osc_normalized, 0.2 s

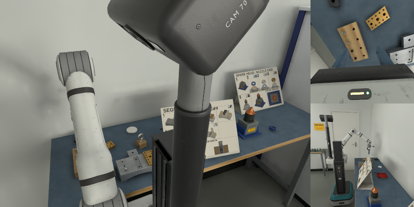R 41 -575 182, 0 -1 -100, -96 27 0, 72. Base. Camera 79 369 806, -36 -81 -47, -91 41 0

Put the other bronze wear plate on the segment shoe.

[-0.063, -0.039, -0.083, 0.003, -0.001, -0.213, -0.30, -0.002, 0.000, 0.000]
